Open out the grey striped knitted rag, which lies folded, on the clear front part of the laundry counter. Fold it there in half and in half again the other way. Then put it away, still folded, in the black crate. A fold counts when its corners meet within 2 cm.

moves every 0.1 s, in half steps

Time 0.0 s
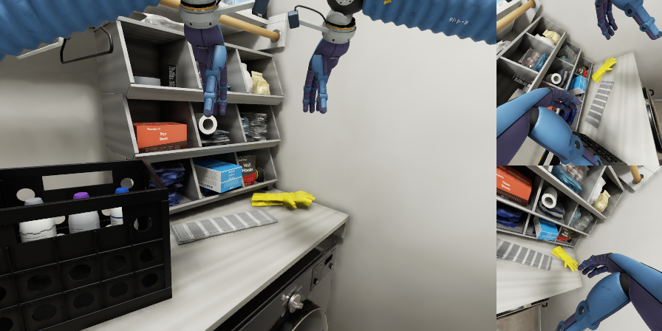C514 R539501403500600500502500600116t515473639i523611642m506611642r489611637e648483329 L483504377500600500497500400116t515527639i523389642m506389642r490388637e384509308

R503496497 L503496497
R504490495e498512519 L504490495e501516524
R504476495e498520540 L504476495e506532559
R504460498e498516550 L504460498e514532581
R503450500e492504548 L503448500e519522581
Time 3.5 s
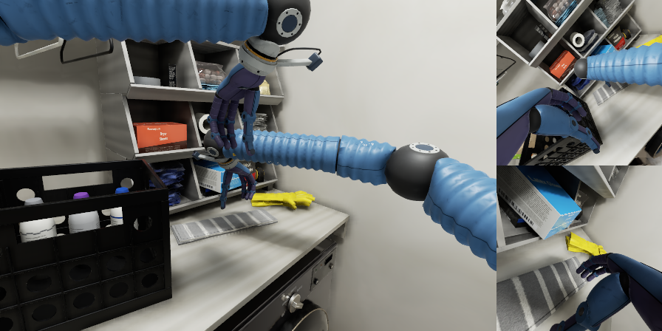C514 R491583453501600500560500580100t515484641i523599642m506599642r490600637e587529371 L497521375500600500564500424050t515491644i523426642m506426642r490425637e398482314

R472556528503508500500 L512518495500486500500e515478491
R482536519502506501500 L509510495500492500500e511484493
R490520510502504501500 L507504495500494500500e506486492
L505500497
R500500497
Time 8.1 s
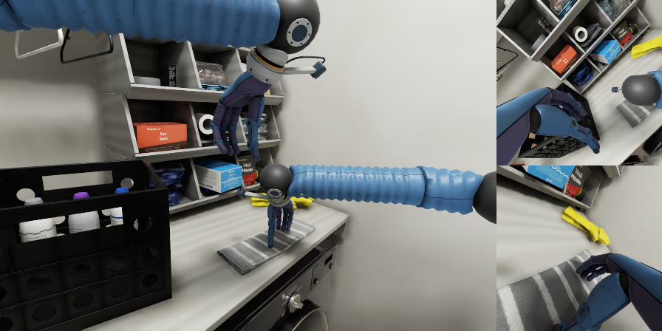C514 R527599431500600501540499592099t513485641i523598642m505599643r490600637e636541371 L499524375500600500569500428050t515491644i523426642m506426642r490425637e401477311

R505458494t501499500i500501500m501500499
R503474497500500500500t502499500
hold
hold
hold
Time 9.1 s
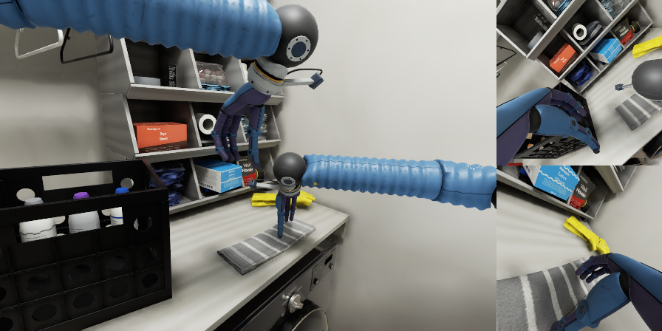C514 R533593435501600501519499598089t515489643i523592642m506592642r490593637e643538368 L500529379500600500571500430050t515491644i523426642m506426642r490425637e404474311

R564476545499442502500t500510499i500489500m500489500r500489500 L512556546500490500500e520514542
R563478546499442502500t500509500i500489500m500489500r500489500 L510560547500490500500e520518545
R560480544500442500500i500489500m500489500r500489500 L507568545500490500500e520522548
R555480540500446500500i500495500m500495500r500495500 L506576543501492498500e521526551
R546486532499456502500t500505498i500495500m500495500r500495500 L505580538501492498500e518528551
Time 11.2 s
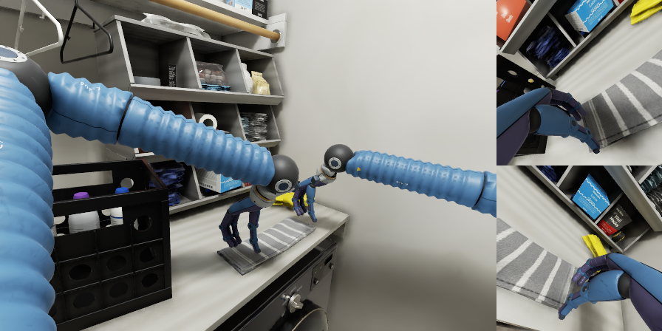C514 R556592453504600495445507584050t515509644i523574642m506574642r490575637e664547361 L503592403504600497581494442050t515491644i523426642m506426642r490425637e413499342

hold
hold
R498498499 L501496498
hold
hold
L500498497
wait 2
R500512497 L507512495500504500500
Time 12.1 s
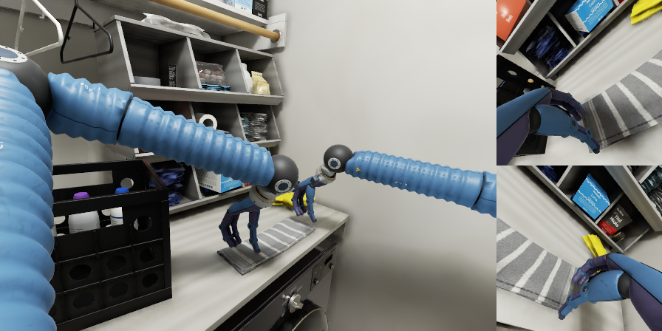C514 R555592453504600495445507584050t515509644i523574642m506574642r490575637e664547361 L503592403504600497581494442050t515491644i523426642m506426642r490425637e413499342

R498528499 L509528492500510500500
R499536502 L509534492500510500500
R499532502 L507530495e504516514
R500526497 L504528495500502500500e507514514
R501520496 L501522496e505512512
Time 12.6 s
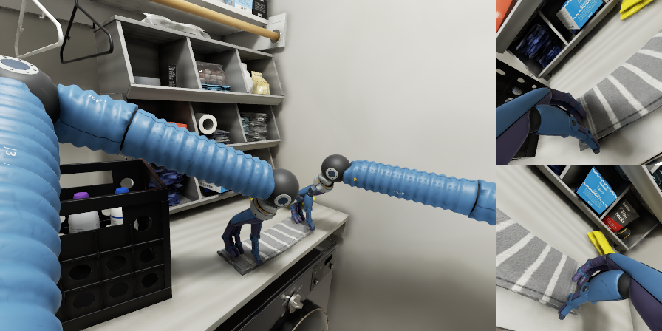C514 R555600454504600494445507584050t515509644i523574642m506574642r490575637e664551361 L505600402504600496578494437050t515491644i523426642m506426642r490425637e414502345

R501510496 L500510497
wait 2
Rm500500501
Ri500501500
Lm500500501
hold
Ri500501501 Li500500501
R501498498
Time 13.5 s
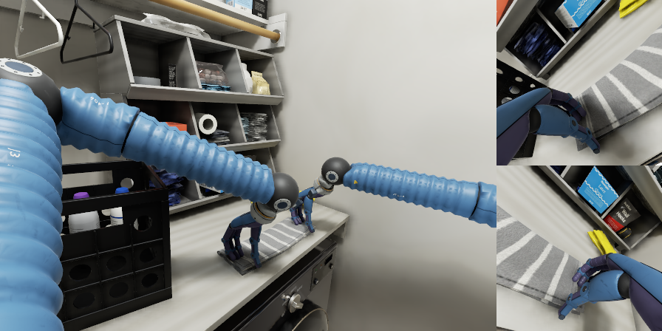C514 R555602454503600495445506584050t515509644i523574642m506574642r490575637e664552361 L505602402504600496578495437050t515491644i523426642m506426642r490425637e414503346

hold
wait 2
R501498498500500500500t500504500i500496500m500496500r500496500 Lt500496501i500504500m500504500r500504500
Rt500505500i500495500m500495500r500495500 Lt500495501i500506500m500505500r500505500
Rt500505500i500494500m500495500r500495500 Lt500495500i500506499m500506499r500505500
Rt500505500i500494500m500495500r500495500 Lt500497500i500506500m500505500r500505500
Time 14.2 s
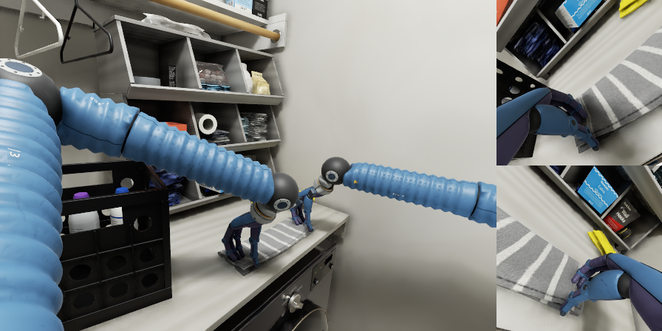C514 R555602454503600495445506584040t515514644i523569642m506569642r490570637e664552361 L505602402504600496578495437040t515486645i523431642m506431642r490430637e414503346

R501498496t499505500i500494500m500495500r500495500 Lt500497500i500506500m500505500r500505500
Rt499505500i500494500m500495500r500495500 Lt500495500i500505500m500504500r500505500
Rt500505500i500494500m500495500r500495500 Li500506500m500505500r500505500
Rt500505500i500494500m500495500r500495500 Lt500496500i500506500m500505500r500505500
Rt500505500i500494500m500495501r500495500 Lt500495500i500506500r500505500
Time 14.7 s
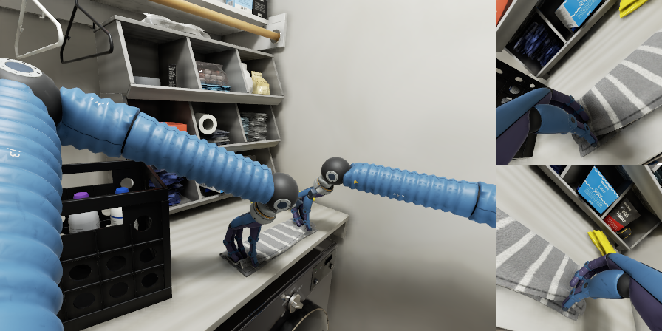C514 R555602454503600495445506584026t515521644i523561643m506562642r490563637e664552361 L505602402504600496578495437028t515481644i523439643m506438642r490437637e414503346

Rt500505500i500494500m500496501r500495500 Lt500495500i500506499m500504500r500505500
Rt500505500i500494500m500495500r500495500 Lt500495500i500506500m500504501r500505500
Rt500505500i500494500m500494500r500495500 Lt500495500i500506500m500504501r500505500
Rt500504500i500493500m500495500r500495500 Lt500495500i500505500m500505500r500505500
Rt500504499i500493499m500495500r500495500 Lt500496500i500506500m500506500r500505500
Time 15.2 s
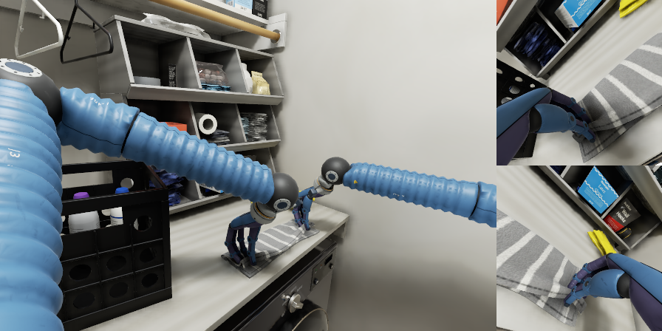C514 R555602454503600495445506584009t515528644i523552643m506553642r490554638e664552361 L505602402504600496578494437012t515473644i523448643m506446642r490446638e414503346

Rt500504499i500493499m500495500r500495500 Lt500496500i500506500m500505500r500505500
Rt500505500i500493499m500495500r500495500 Lt499496499i500506499m500505500r500505500
Rt500501500i499498499m500494500r500495500 Li500507499m500505500r500505500
Rt500501500m500494499r500495500 Lt499500500i499507499m500506500r500505500
Rt500501500m500493499r500494500 Li499502499m500506499r500505500
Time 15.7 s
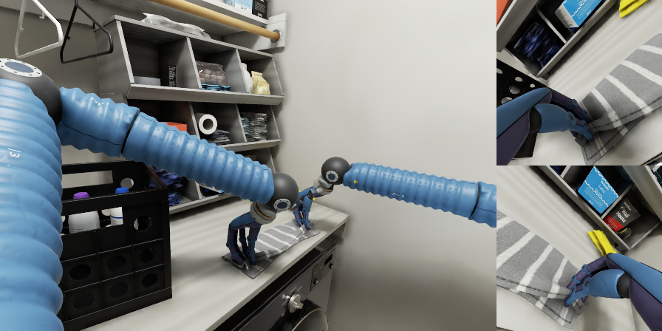C514 R555602454503600495445506584006t515527644i523549643m506548643r490546638e664552361 L505602402504600496578494437006t515473644i524454644m506452643r490454638e414503346

Rt500507500i499494498m500497498 Lt500492500i498506497m500503498r500504500
Rt501523498i497486494m499494496 Lt502475498i496513493m500505495
Rt503539494i495480489m499490493 Lt503460494i494520489m499509493
Rt503544492i494478488m499488493 Lt503456492i493522488m499512493
Lm499512494
hold
